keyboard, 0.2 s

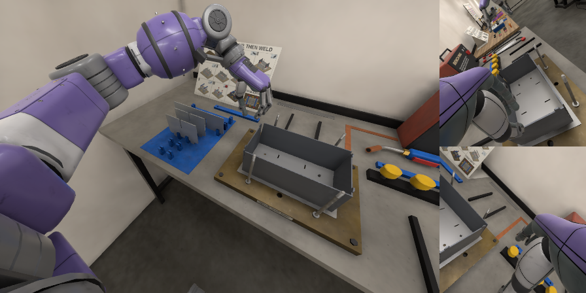R 415 181 119, 0 100 0, 24 0 97, 72, tips 15 -12 123, 16 105 124, 6 44 74, -10 40 66. L 91 242 374, 9 100 -4, -89 10 45, 21, tips 15 -29 124, 21 -65 126, 4 -65 125, -12 -65 121. Base. Camera 432, 0 71 70, 100 0 0

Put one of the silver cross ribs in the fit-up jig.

R> x1 L> a28 w18 q8
